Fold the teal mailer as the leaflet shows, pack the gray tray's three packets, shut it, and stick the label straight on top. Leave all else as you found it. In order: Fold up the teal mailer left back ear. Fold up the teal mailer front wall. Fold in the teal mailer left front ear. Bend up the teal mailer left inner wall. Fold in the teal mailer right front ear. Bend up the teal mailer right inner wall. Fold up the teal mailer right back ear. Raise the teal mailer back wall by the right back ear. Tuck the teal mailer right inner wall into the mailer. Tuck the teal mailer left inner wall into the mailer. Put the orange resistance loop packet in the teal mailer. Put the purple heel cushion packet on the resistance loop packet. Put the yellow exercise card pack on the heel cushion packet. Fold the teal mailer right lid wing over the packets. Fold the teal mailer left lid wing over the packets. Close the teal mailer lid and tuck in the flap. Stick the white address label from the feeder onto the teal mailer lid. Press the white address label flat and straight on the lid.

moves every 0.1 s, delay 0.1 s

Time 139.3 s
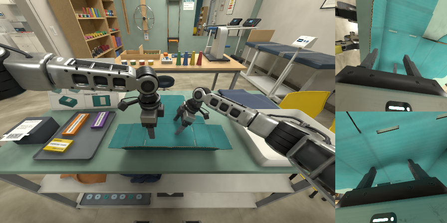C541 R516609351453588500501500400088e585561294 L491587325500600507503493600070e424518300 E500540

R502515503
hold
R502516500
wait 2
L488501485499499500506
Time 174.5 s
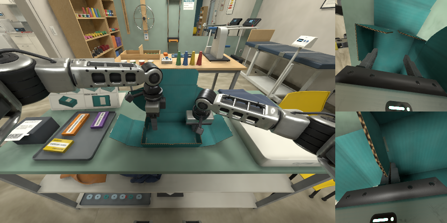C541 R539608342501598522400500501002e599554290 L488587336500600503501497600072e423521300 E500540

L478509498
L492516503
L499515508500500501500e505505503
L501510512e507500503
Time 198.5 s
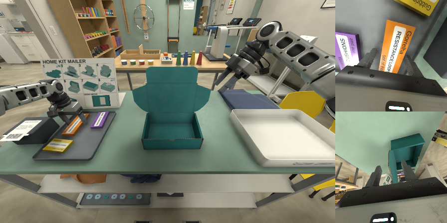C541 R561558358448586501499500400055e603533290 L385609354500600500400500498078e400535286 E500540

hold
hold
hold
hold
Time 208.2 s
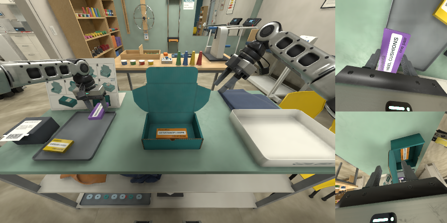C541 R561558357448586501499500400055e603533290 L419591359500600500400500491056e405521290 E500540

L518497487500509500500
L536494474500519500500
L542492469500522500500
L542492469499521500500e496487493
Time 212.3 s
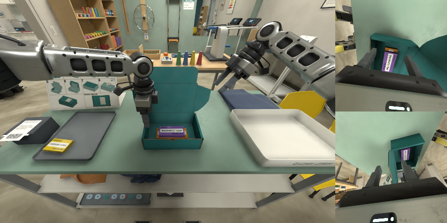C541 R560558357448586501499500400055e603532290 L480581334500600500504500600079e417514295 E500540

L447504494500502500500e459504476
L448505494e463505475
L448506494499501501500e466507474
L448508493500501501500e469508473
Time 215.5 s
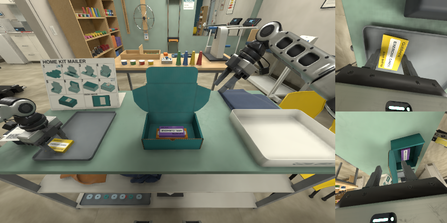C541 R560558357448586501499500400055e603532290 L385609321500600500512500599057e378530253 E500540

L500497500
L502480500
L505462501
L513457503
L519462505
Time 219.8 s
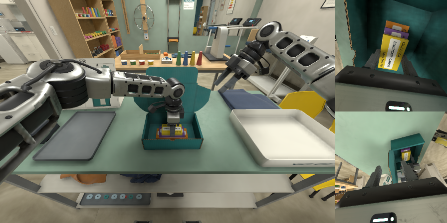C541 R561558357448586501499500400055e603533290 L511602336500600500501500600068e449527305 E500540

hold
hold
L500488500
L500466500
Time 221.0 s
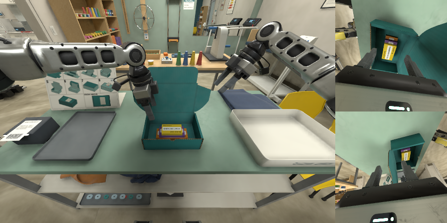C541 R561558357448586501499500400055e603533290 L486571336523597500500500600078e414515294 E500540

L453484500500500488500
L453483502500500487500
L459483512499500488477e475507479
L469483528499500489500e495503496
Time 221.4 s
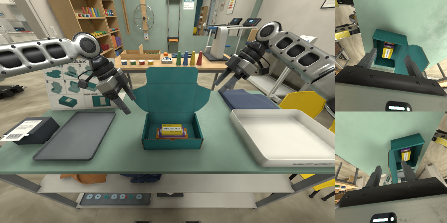C541 R561558357448586501499500400055e603533290 L466564339541591500500500600070e398520283 E500540

L482484541500500491500e512502512
L493487547500500493500e526501523
L500490538500500495500
L502496519
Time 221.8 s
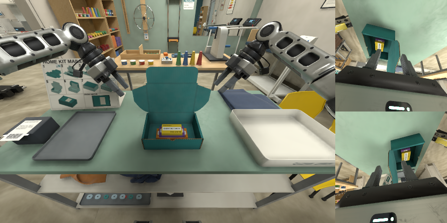C541 R560558357448586501499500400055e603532290 L461558356552586499501500600055e406520290 E500540

hold
hold
hold
R491514500e501504499 L509514501
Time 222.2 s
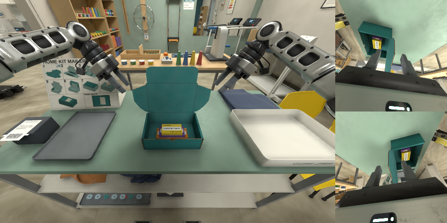C541 R561557357448586501499500400055e603532290 L461558357552586500500500600055e407520291 E500540

R482528499 L517528500
R481533499 L519532500
R484527500 L516526500
R490515500 L509515500
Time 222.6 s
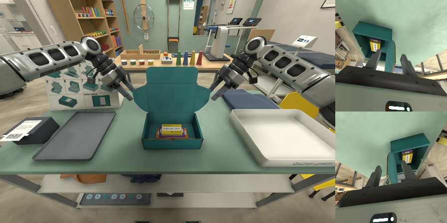C541 R553570357449586501499500400055e603538290 L469570357552586500500500600055e408526293 E500540

L503505500
hold
R500500499500499500460 L500500500500500500460
R500500500500499500460 L500500500500500500460
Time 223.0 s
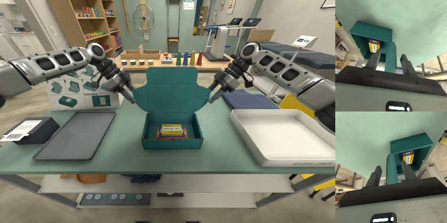C541 R552571357448586500500500400038e603539290 L469571357552586500500500600053e409526293 E500540

R500500500500500500462 L500500500500500500460
L500500500500500500478
hold
hold
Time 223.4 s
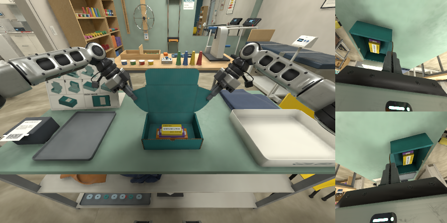C541 R552571357448586500500500400002e603539290 L469571357552586500500500600002e409526293 E500540

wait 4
R501499500
hold
hold
R500499496500508500500 L500500496500492500500
R500499492500516500500 L500500493500485500500
R499499490501518500500 L501500490501482500500e482492486
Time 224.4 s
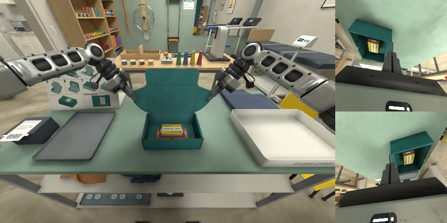C541 R552571355449586506488500401002e607540287 L470571356551586506489500599002e405526290 E500540

R499500491501518500500 L501500490501482500500
R498500491501518500500 L502500490501482500500
R498500490501518500500e515496486 L503500491501482500500
R497500490501518500500 L503501490501482500500
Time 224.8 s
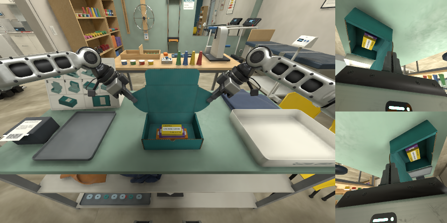C541 R551571351452585522462502408002e614540280 L470571352548585522462498592002e398522284 E500540

R496500490501518500500 L503501490501482500500
R496501490501518500500 L504502490501482500500
R496501491502518501500 L505501490502483500500
R495501491503518501500 L505502490502483499500
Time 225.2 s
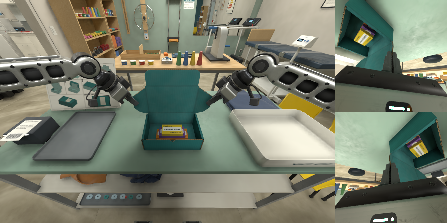C541 R549571347459584536438504421002e619539274 L472571347541584536439496579002e395520281 E500540

R494501490503518501500 L506502490503482499500e501490498
R494502490503517501500 L507502490503482499500
R494502490503517502500 L507502490503483499500
R493503491503517502500 L507503491503483498500
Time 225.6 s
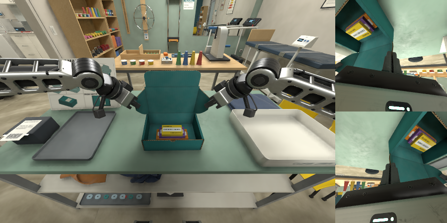C541 R547572343469581550420506441002e620540272 L475572343531581550420493559002e396516280 E500540

R493503491503517502500 L507504491503483498500
R493503492504517502500 L508504492504483498500
R492503493504517503500 L508504493504483497500
R492503494504517503500e490504511 L508504494504483497500
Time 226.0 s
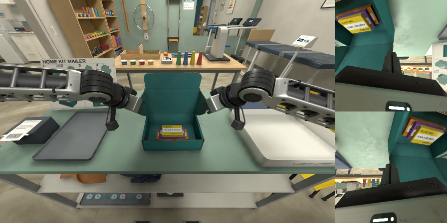C541 R544573339481576562407506464002e618542275 L478573340519576562407494536002e400517285 E500540

R492503495505517503500e488504513 L508504495505483497500
R492503495505517504500 L509505495505483496500
R492504495505516504500 L509505495505484496500e523503517
R491504496505516504500 L508505496506484496500
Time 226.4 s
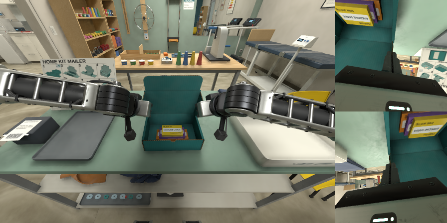C541 R540575337495570571401503490002e613545280 L481574337505570571401497510002e409518292 E500540

R492505496506515504500 L508506496507485496500
R494507495510510503500 L506509495510490497500
R497510493513505502500 L503511493514495498500
R499512491516502501500 L501514491516498499500e514517509
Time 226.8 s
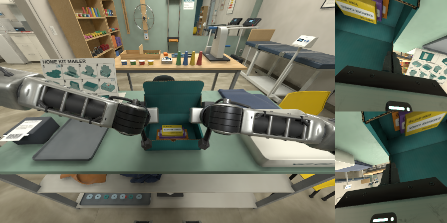C541 R538578335504558581400497507002e607552283 L483578335496558581400502494002e417523297 E500540

R499514492517500500500 L501515492517500500500e516517509
R500514493517500500500 L500516493517500500500
R499513494516500500500 L500516494516500500500
R499508496510500500500 L500511496510500500500
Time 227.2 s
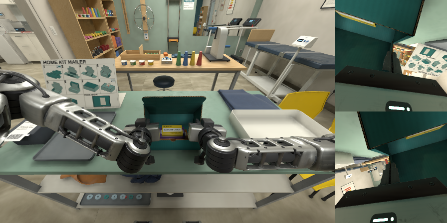C541 R538584332504535594400495506002e607561279 L484584332497535594400505495002e424533301 E500540

hold
hold
L500502500
R499500501499499499524
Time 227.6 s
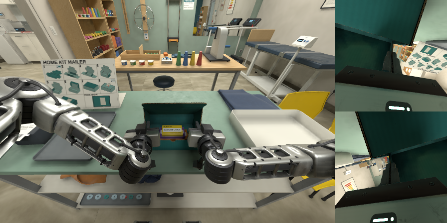C541 R538585331504532595400495506002e607562278 L484585332496532595400505494002e425534301 E500540

hold
hold
hold
R501500498498500500500
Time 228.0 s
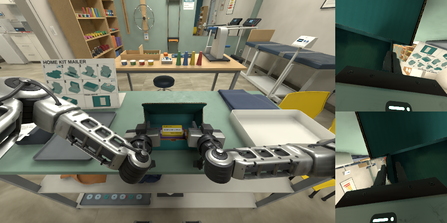C541 R538585331504533594400496505026e607562278 L484585332496532595400505494002e425534301 E500540

R502503489488498499500
R505506480478495497500e511484499
R515506481473494495500e520474494
R527503489472494494500e526467486
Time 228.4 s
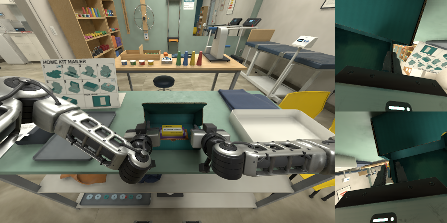C541 R541587325501557582400501500026e612555277 L484584332496532595400505494002e425534301 E500540

R535493498475492492500
R537484506478488489500
R533474512483483487500
R527467515488480486536
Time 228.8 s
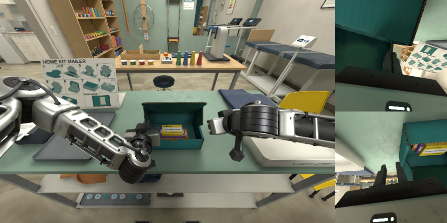C541 R556580327499580560403514481026e623540268 L484584332496532595400505494002e425534301 E500540

R519464513490478485500
R511464510490476486500
R501464507490475487500
R494464504490475488500
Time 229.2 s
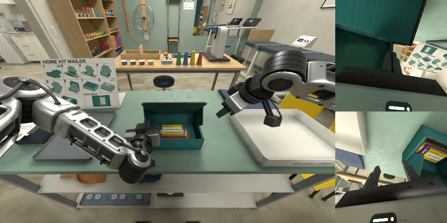C541 R561564331498589546420526446062e623531270 L484584332496532595400505494002e425534301 E500540

R489463502490475488500
R488464501491476489500
R482466501491475489500
R475470501492476490500e470474525
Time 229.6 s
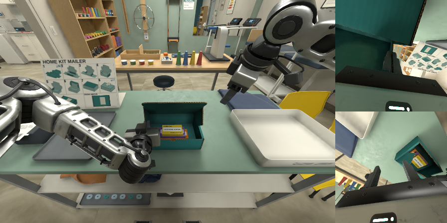C541 R555548332498595532451527417062e614523280 L484584332496532595400505494002e425534301 E500540

R463479502494479491500e469472522
R454490502497483493500e463476523
R449499502499486496500e461486523
R448504503500489497500e461493521
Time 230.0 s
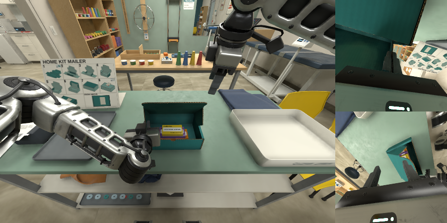C541 R536542333500597526479525406062e598513291 L484584332496532595400505495002e425534301 E500540

R447505503500490498500e459495519
R447504502500490498500
R447504502501490497500
R451505502501490498500
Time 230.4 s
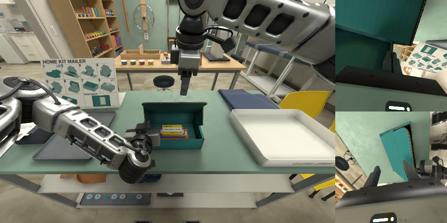C541 R513544334501597526494526404062e578510298 L484584332496532595400505495002e425534301 E500540

R470503501500494499500
R491501501500498500500
hold
hold
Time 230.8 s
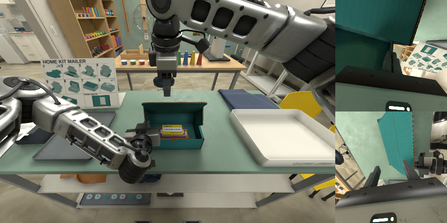C541 R505545334500597526500526403062e572510300 L484584332496532595400505495002e425534301 E500540

R500514498
R500528495
R501532490
R501530486500500500495e509511501
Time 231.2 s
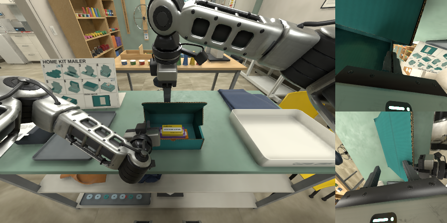C541 R505553332500597526500526403062e574515301 L484584332496531595400505495002e425534301 E500540

R501533488
R501536495502500500485
R501531503508500500500
R501524511516500500483
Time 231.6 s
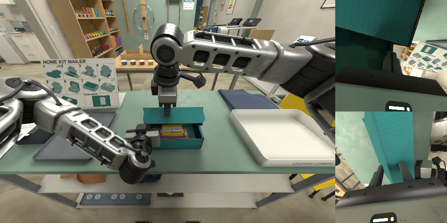C541 R505565329500595531500531405043e576520301 L484585332496531595400504495002e425535301 E500540

R500520515519500500500
R500515514518501500500
R501512510511501500500
hold
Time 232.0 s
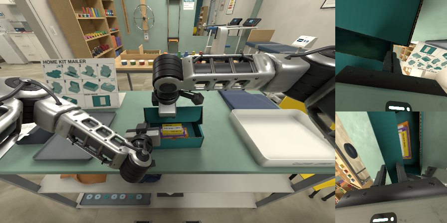C541 R505570333500585553500553415027e577522301 L484585332495532595400504494002e425534301 E500540

hold
hold
R501502503501499500495 L501500499500501499524
R501501504502497499500 L500500496
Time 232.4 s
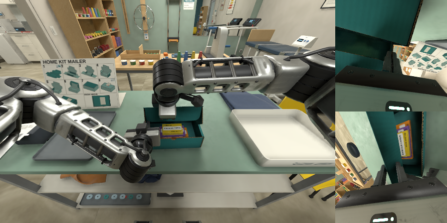C541 R505570333499584554501554416026e578522301 L484585332495532595400504494007e426534301 E500540

L496504483502502502500e502504501
L488508473504503506510
R501501502 L472505480505503508500e481510492
L456499493504502508500e452507478
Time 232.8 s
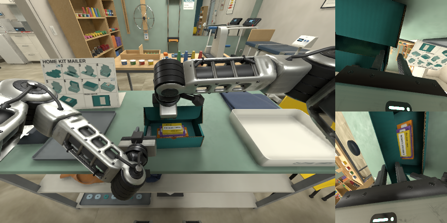C541 R505570334498584555503555416023e578522301 L477586324497527596400497498036e423537300 E500540

R501501502500500500500 L449495503501501508500e435498466
R501502500 L449492509499500509500e434493456
R501508496502500500500 L449491509498500510500e438493446
R501516491505500500500 L448492505498501512500e444495437
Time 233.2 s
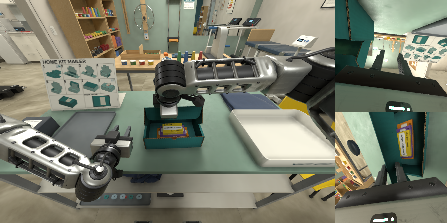C541 R505571333498583556503556417024e579522301 L455584326494527596401483499036e395536282 E500540

R501520489506500500500 L449495500500501515500e452502432
R501521490506501500500 L451498495501502517500e462507427
R501521492508501500500 L453500492501503518500e473505428
R501522493509500500500 L455501490502503518500e482499433
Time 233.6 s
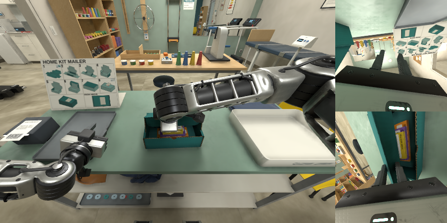C541 R506578329498576565502565424024e578526302 L434582325491524597409460502036e377536251 E500540

R501520495509500500500 L456501490502502518500e490495441
R500517496508500500500 L457501489502502518500e495492446
R500512498504500500500 L457502489502503517500e498490453
R500505500501500500500 L457502489502503517500
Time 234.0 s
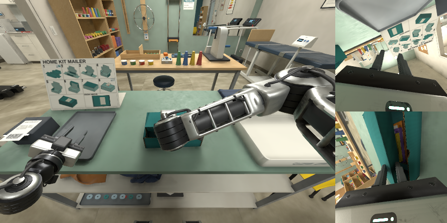C541 R506585327498568573502573432024e575530302 L415583320489518598423436503036e374534227 E500540

L457502489502503518500
L457501490502503518500
L458501490502503517500
L458501490502503517500
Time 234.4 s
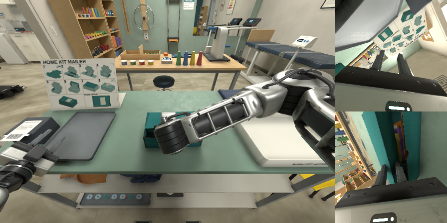C541 R506585327498568574502574432024e575531302 L396583316490512599443418504036e376529213 E500540

L458502489502503518500
L457502489503503518500
L456504491503503517500
L455506492502502517500
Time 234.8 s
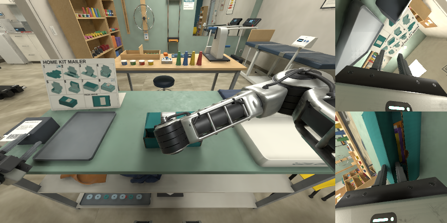C541 R506585327498568573502574432024e575531302 L377585311492506600467406503036e378527209 E500540

L454510494502502517500
L452514496502503517500
L451517499502502516500
L455518500502502514500
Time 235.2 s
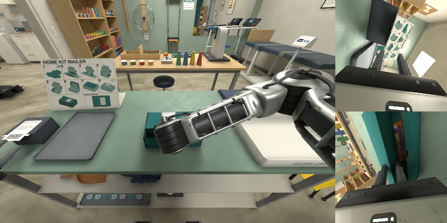C541 R506585326498568573502573432024e575531302 L356590309495501600492400501036e375529218 E500540

L473511500501501509500
L491503500
hold
hold
